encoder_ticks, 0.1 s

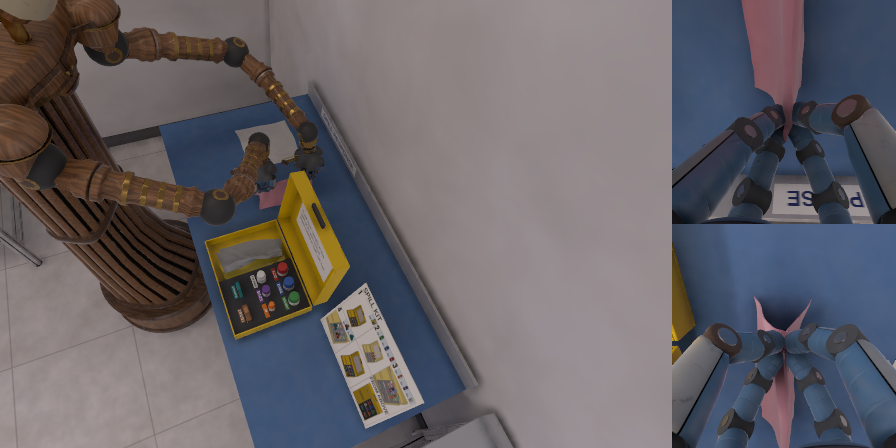R joints 3 74 -109 85 76 -73 16, 565 154 926, -2 -3 -100, 31 95 -4, 7, tips 0 -13 177, 14 1 177, 2 14 177, -12 -1 177. L joints 41 71 -103 80 68 -71 26, 769 255 926, 9 2 -100, -95 31 -8, 8, tips 0 19 178, 9 2 183, 0 -9 183, -13 5 181. Torso joints 513. Base. Camera 793 -830 2392, 6 50 -86, 99 7 11
2080,2894,811,3021,2909,1223,2224,7,0,-13,177,14,1,177,2,14,177,-12,-1,177,2518,2855,872,2954,2824,1241,2349,8,0,19,178,9,2,183,0,-9,183,-13,5,181,513,0,0,2048

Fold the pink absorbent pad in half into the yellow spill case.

2105,2896,808,3076,2901,1216,2249,0,0,-11,176,9,0,174,0,9,174,-8,0,175,2527,2863,866,3006,2810,1214,2395,0,0,13,176,-7,0,174,0,7,175,0,0,173,513,0,0,2048
